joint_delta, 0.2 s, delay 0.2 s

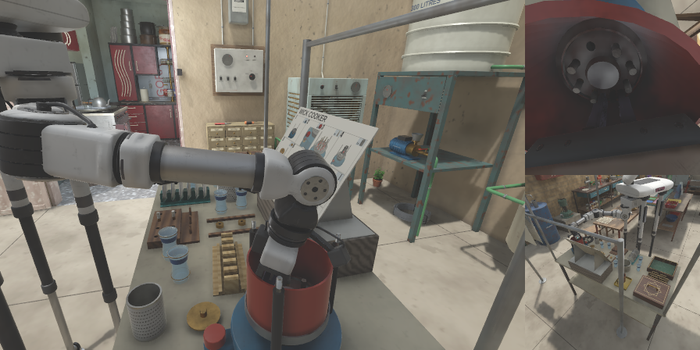R joints 48 93 -100 65 -78 97 -160, 801 -178 123, -26 2 -97, -8 -100 0, 20. Torso joints 687. Base. Camera 854 -536 471, -16 92 -35, 98 18 2

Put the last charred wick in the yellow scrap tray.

R500500500501500500501480 B500500500
